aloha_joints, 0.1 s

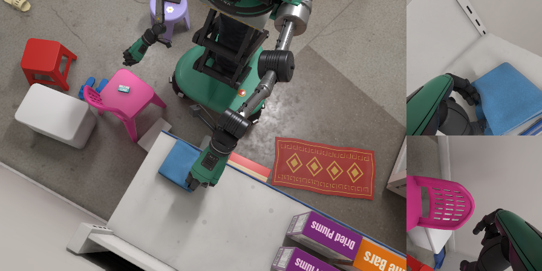R joints -28 36 -17 102 -60 -47 46, 309 -399 577, 20 -76 -61, 96 26 -1, 34, tips 15 13 125, 15 80 126, 7 43 74, -10 40 66, -21 39 60. L joints 103 11 -26 37 31 -85 1, 738 215 1155, 7 -1 -100, -99 11 -7, 33, tips 15 -22 124, 24 -72 125, 7 -70 125, -10 -40 65, -21 -39 57. Torso joints 212. Camera 909 293 2189, -25 -11 -96, -47 88 2
[1.790, 0.193, -0.448, 0.649, 0.544, -1.488, 0.014, 0.35, 0.015, -0.022, 0.124, 0.024, -0.072, 0.125, 0.007, -0.070, 0.125, -0.010, -0.040, 0.065, -0.021, -0.039, 0.057, -0.481, 0.626, -0.289, 1.778, -1.044, -0.823, 0.795, 0.35, 0.015, 0.013, 0.125, 0.015, 0.080, 0.126, 0.007, 0.043, 0.074, -0.010, 0.040, 0.066, -0.021, 0.039, 0.060, 0.212]

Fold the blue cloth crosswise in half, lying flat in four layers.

[1.780, 0.197, -0.447, 0.670, 0.544, -1.498, 0.020, 0.50, 0.015, -0.012, 0.123, 0.023, -0.077, 0.124, 0.007, -0.072, 0.125, -0.010, -0.040, 0.066, -0.021, -0.039, 0.058, -0.481, 0.626, -0.289, 1.778, -1.044, -0.823, 0.795, 0.35, 0.015, 0.013, 0.125, 0.015, 0.081, 0.126, 0.007, 0.043, 0.074, -0.010, 0.040, 0.066, -0.021, 0.039, 0.060, 0.212]
